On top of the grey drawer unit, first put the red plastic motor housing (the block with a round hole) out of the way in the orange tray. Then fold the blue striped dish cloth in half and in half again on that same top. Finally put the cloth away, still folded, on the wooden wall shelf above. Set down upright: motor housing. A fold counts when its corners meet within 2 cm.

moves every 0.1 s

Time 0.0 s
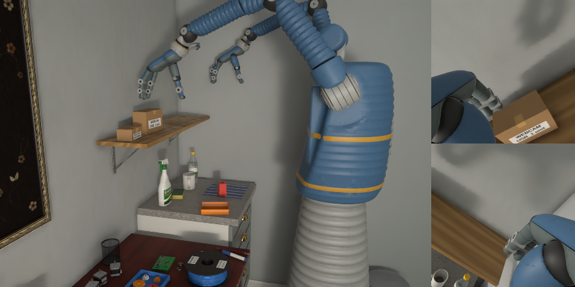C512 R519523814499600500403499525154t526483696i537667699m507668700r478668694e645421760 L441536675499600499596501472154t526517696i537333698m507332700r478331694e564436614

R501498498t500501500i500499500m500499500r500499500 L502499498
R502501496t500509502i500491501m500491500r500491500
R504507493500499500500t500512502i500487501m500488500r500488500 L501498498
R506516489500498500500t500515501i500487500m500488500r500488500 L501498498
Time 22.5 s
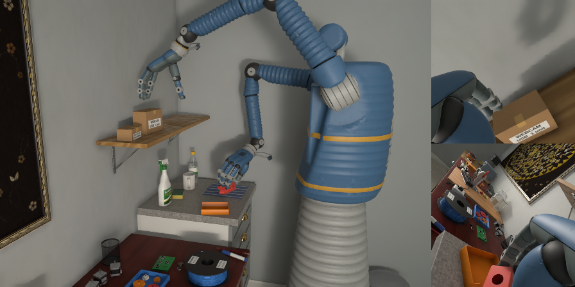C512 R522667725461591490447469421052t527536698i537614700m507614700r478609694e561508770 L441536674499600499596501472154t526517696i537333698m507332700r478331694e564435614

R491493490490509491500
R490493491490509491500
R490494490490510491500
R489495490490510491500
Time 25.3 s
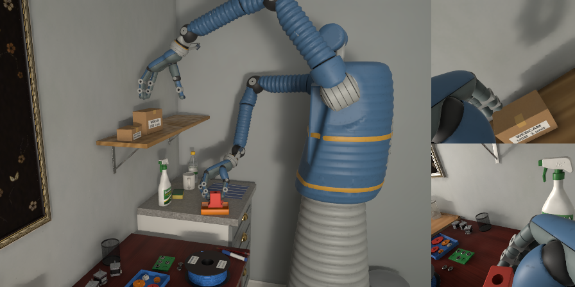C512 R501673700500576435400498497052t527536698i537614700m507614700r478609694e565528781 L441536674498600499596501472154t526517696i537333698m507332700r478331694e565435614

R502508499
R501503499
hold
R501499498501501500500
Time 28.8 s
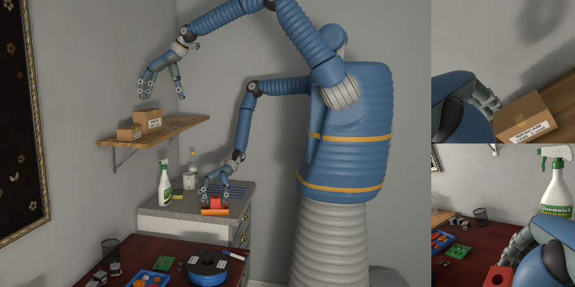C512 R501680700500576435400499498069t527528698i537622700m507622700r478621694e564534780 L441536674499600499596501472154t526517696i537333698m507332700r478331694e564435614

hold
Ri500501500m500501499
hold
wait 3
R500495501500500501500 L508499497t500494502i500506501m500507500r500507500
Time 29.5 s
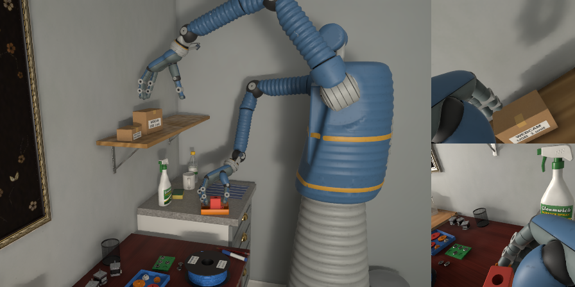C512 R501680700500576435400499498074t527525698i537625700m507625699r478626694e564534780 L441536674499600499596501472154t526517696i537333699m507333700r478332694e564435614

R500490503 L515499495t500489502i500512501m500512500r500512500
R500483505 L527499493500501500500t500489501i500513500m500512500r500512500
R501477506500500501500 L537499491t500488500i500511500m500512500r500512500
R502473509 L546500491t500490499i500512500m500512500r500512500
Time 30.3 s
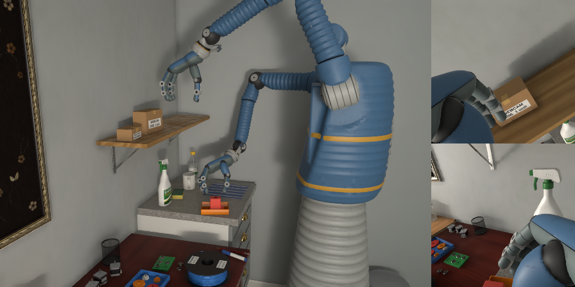C512 R501666707498577436400497499074t527525698i537625700m507625699r478626694e568522786 L467538670496600500595504470095t527487698i537367700m507365700r478365694e584424611

R501483518505500499500 L544507498499501498500t500490500i500512500m500512500r500512500
R503484520507501499500 L538508500499502498500t500490500i500512500m500512500r500512500
R503485521508501500500 L533509501t500490500i500512500m500512500r500512500
R505487523508501500500 L527509504500502498500t500491500i500512500m500512500r500512500
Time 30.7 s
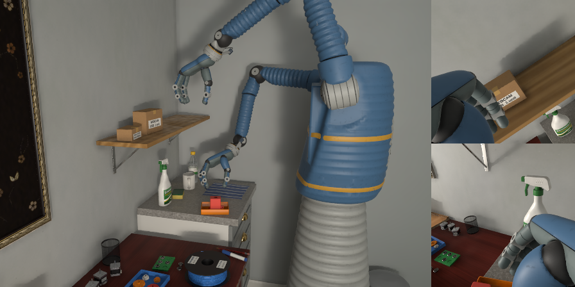C512 R501661715498581442400497500074t527525698i537625700m507625699r478626694e569513786 L479541670496600500595503469066t527474698i537384700m507381700r478380694e594421612

R505489523508501500500 L521510506500502498500t500490500i500511500m500512500r500512500
R505490525508501499500 L516512510500502498500t500490500i500505500m500505500r500505500
R505490527508500499500 L513514512t500490500i500503500m500505500r500505500
R506490528508500499500 L513518516500502499500t500499500i500502500m500501500
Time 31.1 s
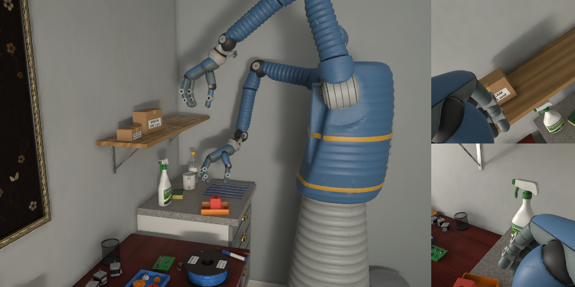C512 R503658725497586450400497501074t527525698i537625700m507625699r478626694e569504785 L485546674498600499594502467046t527462698i537392700m507390700r478390694e596421614

R507490530509501499500 L514522518t500493498i500507499m500505499
R507490530508501499500 L515526522500502500500t500499500i500501500m500501500
R507491530509501499500 L515530524500502500500t500492499i500503499m500502499
R507493530509501499500 L515533526500502500500t500500501i500497501m500499501
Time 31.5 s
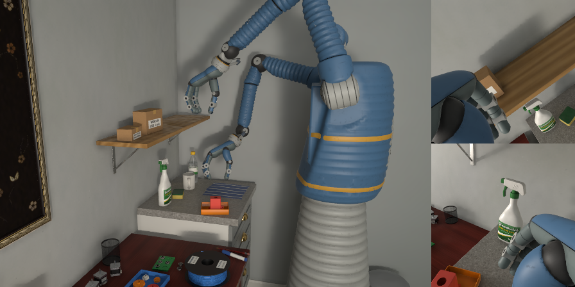C512 R505656737497591458400498503074t527525698i537625700m507625699r478626694e571496783 L489556682498600499593501465038t527458697i537396699m507393699r478391694e596423622

R507495529509501499500 L515534527500502500500t500498500i500499500m500501500
R507496529508501499500 L514535527501502500500t499501501i500497501m500499501
R506497530508501499500 L514536528501502500500
R505497529508501500500 L514536530501502500500
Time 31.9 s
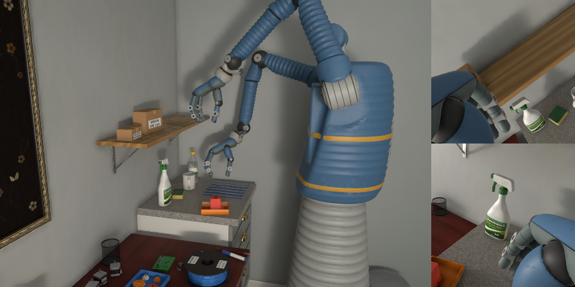C512 R507655748497594467400498504074t527525698i537625700m507625699r478626694e571491781 L494568692499600499593501462040t526458698i537392700m507392700r478391694e595429634

R504498528507501500500 L514535530501502500500
R504499522506500499500 L512527525
R503498515504500499500 L509520517501501501500e487516519
R503498510 L506514511e485512510
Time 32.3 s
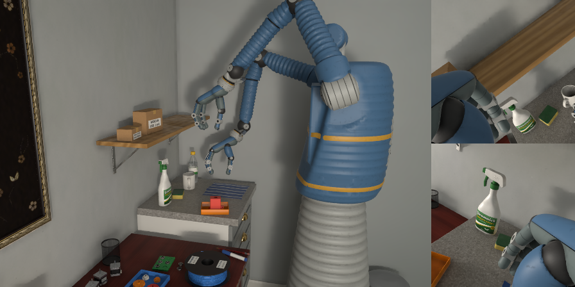C512 R508655757497596472400498505074t527525698i537625700m507625699r478626694e572489780 L497578701499600499592501461040t526458698i537392700m507392700r478391694e594435644

R502497508502500500500 L505513509501501501500e480510505
R502498508502500500500 L505513509e479511505
R502498511503501500500 L505513512500501500500e479511505
R503499514503501500500 L506514515500501500500e477512505
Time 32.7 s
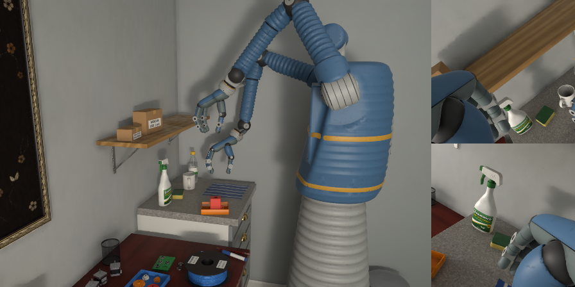C512 R508655761497597475400498505074t527525698i537625700m507625699r478626694e572488780 L498583705498600499592501460040t526458698i537392700m507392700r478391694e591437646

R503499515503501500500 L507516517e475513505
R503499517503500500500 L507517518501501500500e475514505
R503498521503501500500 L509520522501502500500e471518506
R504498525504501500500 L509523526e468521507
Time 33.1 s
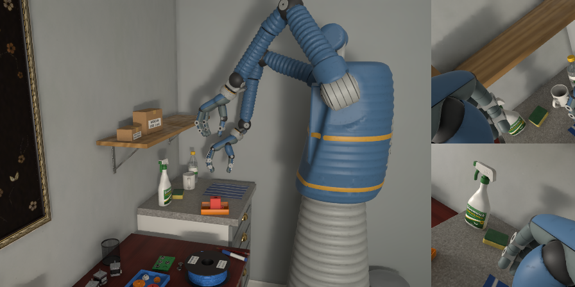C512 R509655768497597478400498506074t527525698i537625700m507625699r478626694e573487781 L500590712499600499591501459040t526458698i537392700m507392700r478391694e586440648

R504498527505501500500 L508526529501502501500e464524507
R504499528505501500500 L507526531e462527508
R504499529505501500500 L506526532e459529506
R504499529505501500500 L506525532502502501500e455532502
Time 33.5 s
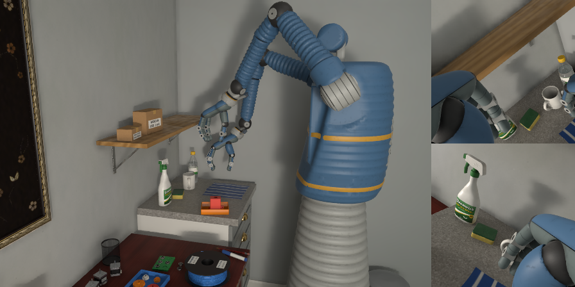C512 R510656778496598483400497507074t527525698i537625700m507625699r478626694e574487783 L502599723498600499591501458040t526458698i537392700m507392700r478392694e576447650

R505499529506501500500 L504524532e450535499
R504500528506501500500 L502523532502502501500e448539497
R504501527505501500500 L500522533e448544497
R503502528505501500500 L500523534502502501500e449549498
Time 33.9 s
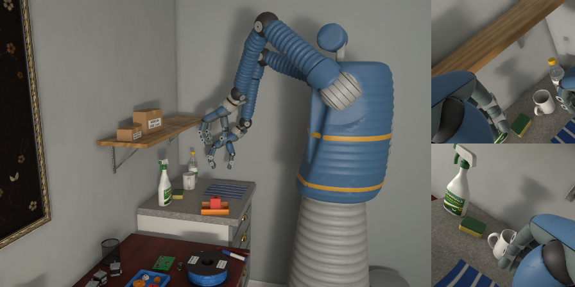C512 R511656789496599489400497508074t527525698i537625700m507625699r478626694e575487784 L503607735497600499590502456040t526458698i537392700m507392700r478392694e561457649

R505503529505501500500 L500524535e452553500
R505502530505501500500 L499523536e455557501
R505503529505501500500 L497522535502502500500e459560502
R505503527505501500500 L496520535e464562503
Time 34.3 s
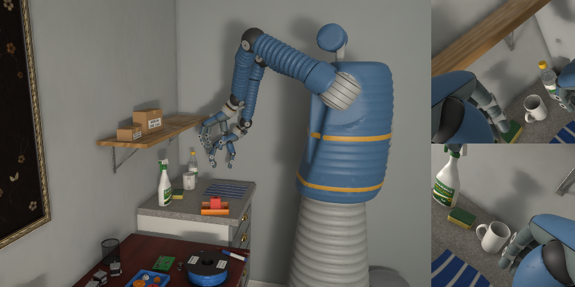C512 R512658800496600494400497509074t527525698i537625700m507625699r478626694e576489786 L502615748497600499589502455040t526458698i537392700m507392700r478392694e547474649

R504503525505501500500 L496518533502502501500e470560505
R503502523505502500500 L497515529e477555506
R502502518504501500500 L498511522e484545506
R502501512503501500500 L499508515e489536505
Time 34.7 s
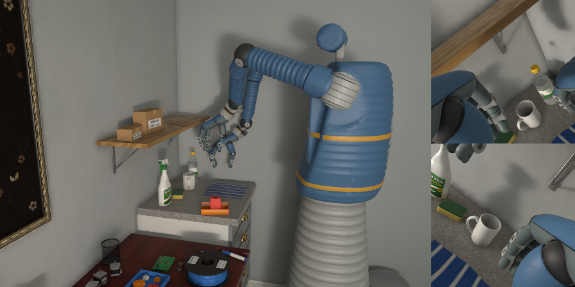C512 R513660808496600499401496510074t527525698i537625700m507625699r478626694e575490787 L500621759496600499589503454040t526458698i537392700m507392700r478392694e539490651

L500504507502501500500
L501501502
hold
R501498498
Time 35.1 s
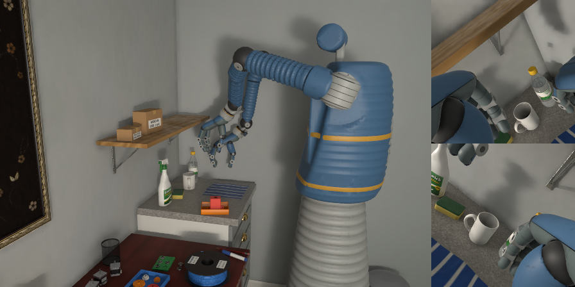C512 R513660809496600500401496510074t527525698i537625700m507625699r478626694e575491787 L500622760496600500588503453040t526458698i537392700m507392700r478392694e538494651

hold
hold
hold
L502498497
L502497496
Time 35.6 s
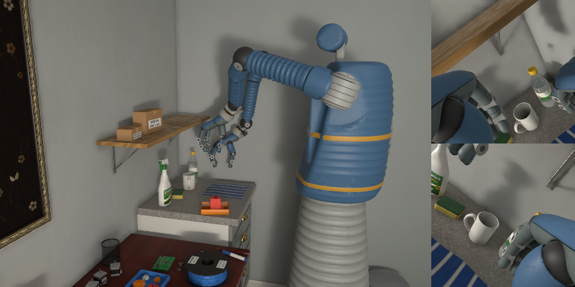C512 R513660810496600500401496510074t527525698i537625700m507625699r478626694e575491786 L500622760496600501588504453040t526458698i537392700m507392700r478392694e538493651

hold
hold
hold
hold
hold
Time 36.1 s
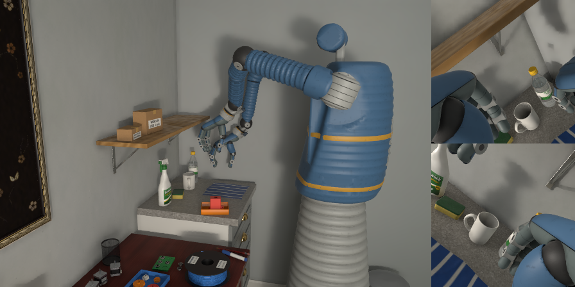C512 R513660809496600500401496510074t527525698i537625700m507625699r478626694e575491786 L500622760496600501588504453040t526458698i537392700m507392700r478392694e537493650

L501500498
Re501508502 L501503498e499515504
Re502508502 L501507498e499519504
Re504508503 L502511498e499523504
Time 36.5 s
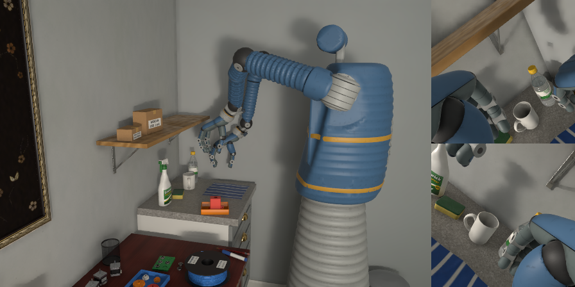C512 R513660810496600500401496510074t527525698i537625700m507625699r478626694e575491786 L500624760496600501588503453040t526458698i537392700m507392700r478392694e538494650

R501497498e507508505 L502513498e499525504
Re508508505 L501515498e499527503
Re510509505 L501519498e499530503
Re511509506 L501520498e499532503
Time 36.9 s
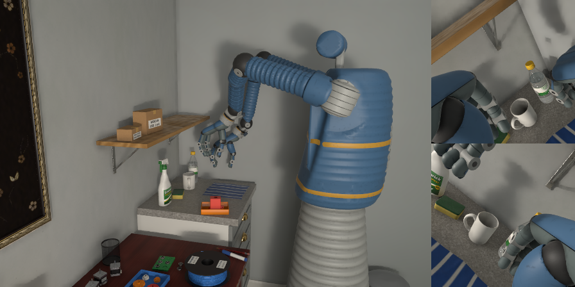C512 R513660810496600500401496510074t527525698i537625700m507625699r478626694e577492785 L500629760496600501588503453040t526458698i537392700m507392700r478392694e538500650

Re512510506 L501522498e499534504
Re513510507 L501524498e499535504
Re514511507 L501525498e499536504
Re515511508 L502526498e499537504
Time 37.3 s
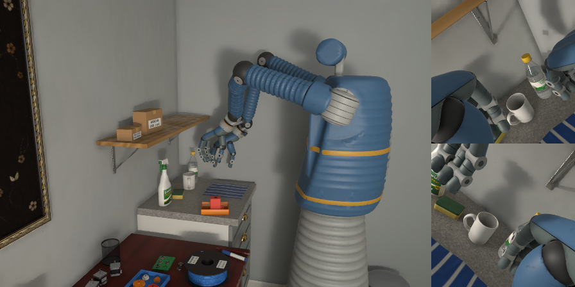C512 R513659810496600500401496510074t527525698i537625700m507625699r478626694e580493785 L500639760496600501588503453040t526458698i537392700m507392700r478392694e538509650

Re516512508 L502526499e499537504
Re517512509 L501526498e499537504
Re517513509 L501525498e499536504
Re518513510 L501524498e499535503
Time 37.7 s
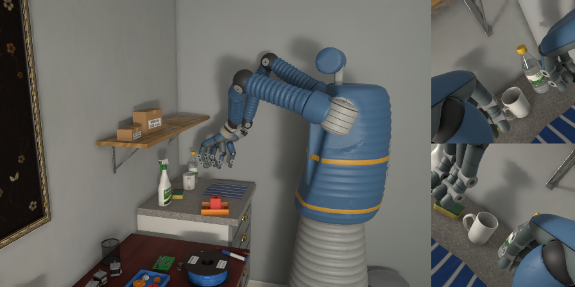C512 R513659810496600500401496510074t527525698i537625700m507625699r478626694e586494785 L500648760496600501588503453040t526458698i537392700m507392700r478392694e538518651

Re518514511 L501522498e499534503
Re517514511 L501520498e499532503
Re516514512 L501517498e499529503
R501499497e514514512 L501514498e499526503
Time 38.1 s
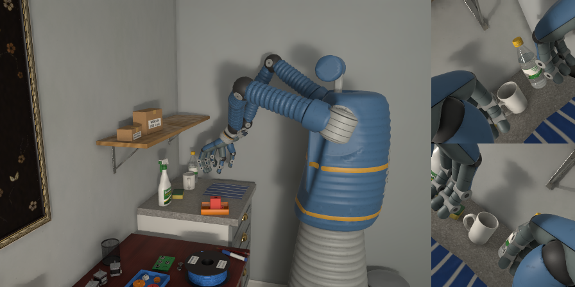C512 R513659810496600500401496510074t527525698i537625700m507625699r478626694e591496785 L500655760496600501588503453040t526458698i537392700m507392700r478392694e537526650

Re511513512 L501512498e499523503
L501509498e499520504
R501499498 L501506499e499516504
Le500513504
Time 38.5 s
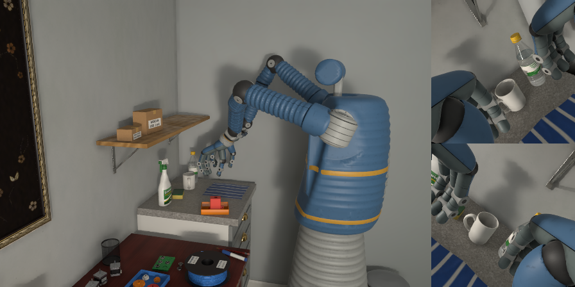C512 R513659810496600500401496510074t527525698i537625700m507625699r478626694e594497786 L500659760496600501588504453040t526458698i537392700m507392700r478392694e537530650

hold
hold
hold
hold
hold
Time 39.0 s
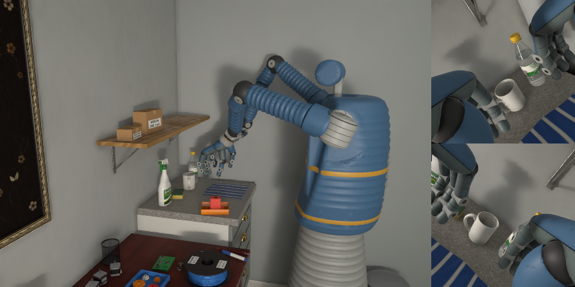C512 R513660810496600500401496510074t527525698i537625700m507625699r478626694e595498786 L500659760496600501588504453040t526458698i537392700m507392700r478392694e538531650

R499501498t500505500i500495500m500496500r500495500 L500502499e496515502
R497505499t500513500i500488500m500488500r500487500 L498505500e493522501
R495511499i500487500r500487500 L496511501e489531499
R493516500t500511500i500489500m500488500r500489499 L493516501e491533502
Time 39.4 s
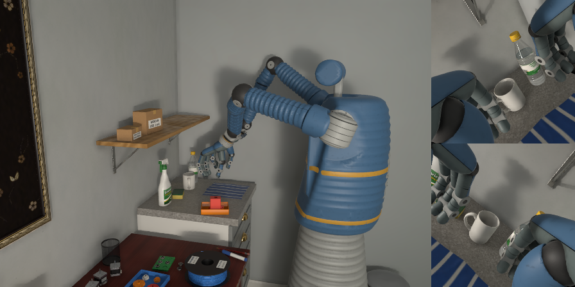C512 R512662810496600500401496510050t527537698i537612700m507613699r478613694e594499787 L499661760496600500588503453040t526458698i537392700m507392700r478392694e536534650

R492519501t500502500m500495500 L493522502e493535505
R491521501t500502500m500496500r500497500 L492524503e494538505
R493523501501500500500t500499500i500499500m499500500 L493525503501500501500e493543503
R494523501t500504499i500497499m500499500 L494525502e494542503
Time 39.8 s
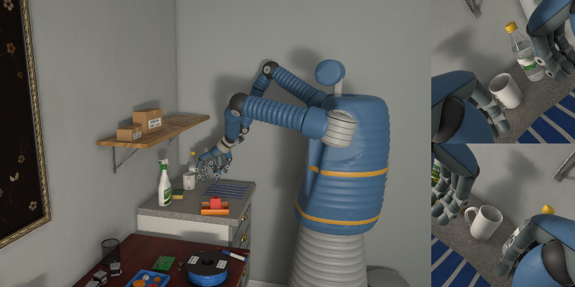C512 R508670811497600500401497510043t527539698i537608700m507609699r478609694e589506788 L496670762496600500588503453040t526458698i537392700m507392700r478392694e533544650

R495523500t500503500i500499500 L494526500
R496523500t500503500i500498500 L496526500
R498524499t500506499i500497499m500498499 L498526499
R500525499t499500500i500501500m500499500 L500526499
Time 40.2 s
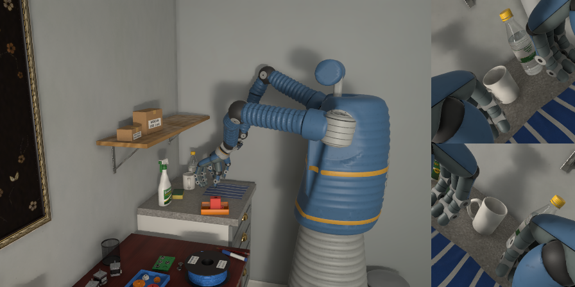C512 R507679811497600500401497510035t527545697i537604699m507607699r478609694e583513787 L494680762496600500588503453040t526458698i537392700m507392700r478392694e533553651

R500523498 L501524499e503529507
R501521497t500497501m500501501 L501520499e501531504
R500516497 L502516499e499532501
R501511497e493517504 L501510499e499528499
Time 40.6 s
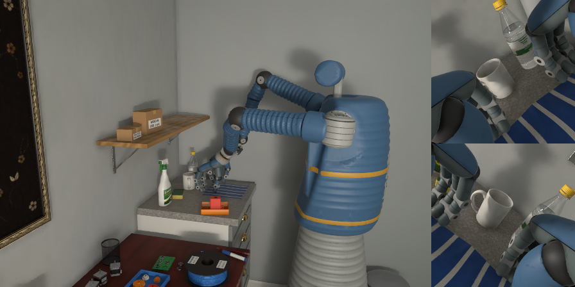C512 R506686811497600500401497510040t526542698i537607700m507608700r478609694e579520787 L494687763496600501588504453040t526458698i537392700m507392700r478392694e533560652

R501505497e494514503 L501506499e500522500
hold
hold
hold
